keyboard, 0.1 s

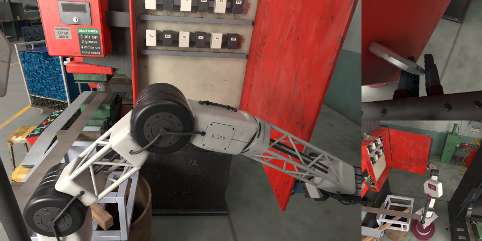R 468 580 657, -41 65 65, 85 0 53, 12. Camera 1714, 2 44 90, 100 -5 0

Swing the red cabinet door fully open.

> z11
